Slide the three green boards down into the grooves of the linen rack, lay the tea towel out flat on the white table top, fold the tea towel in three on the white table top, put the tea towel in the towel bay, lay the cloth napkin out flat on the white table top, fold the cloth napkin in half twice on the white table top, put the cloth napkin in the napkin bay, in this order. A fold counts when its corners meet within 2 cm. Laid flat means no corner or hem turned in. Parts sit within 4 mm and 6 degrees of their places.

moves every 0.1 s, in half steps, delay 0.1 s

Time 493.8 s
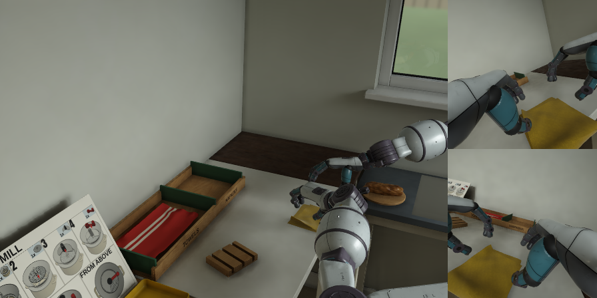C524 R595718659454586479416464540073t521512653i530605655m506605654e752663689 L574719627491587549567542438051t522478653i530407655m506407654e570700472

R531502520498488494500 L484498497498524506500m500499500e498476472
R527500514498490496500 L486498499497524508500
R519502511498494496500 L486500501499524508500
R513500509498496496500 L488500501500526506500
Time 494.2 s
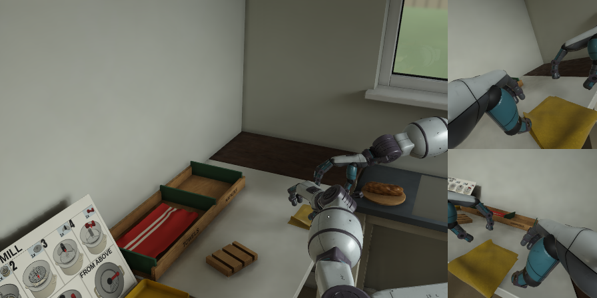C524 R601718663458587475412468534073t521512653i530605655m506605654e758662688 L571718626494587549553544427051t521478653i530406655m505406654e569696467

L488502501502526506500
L488500503502524506500
L488504503502524506500e499468490
L490502503504526506500
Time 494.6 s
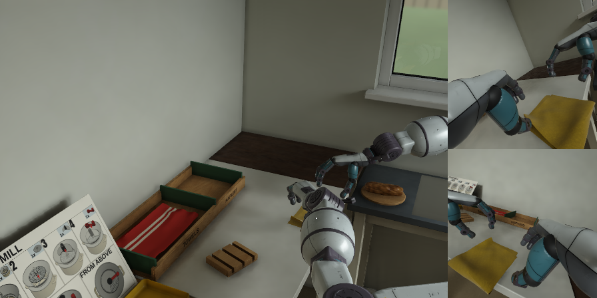C524 R602718664460588474411469533073t521512653i530605655m506605654e760661688 L569719627499587550537546420051t521478653i530406655m505406654e569692464

L490502501504526506500
L490502501502524506500
L490502503502524506500
L488502503502524506500
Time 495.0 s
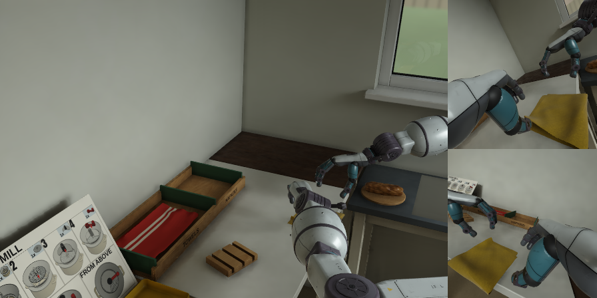C524 R602718664460588474411469533073t521512653i530605655m506605654e760661688 L567719628504586551518550415051t521478653i530406655m505406654e569682464

L488504503502524506500
L490502503502524506500
L492504505502524506500e499556512
L492506503502526506500
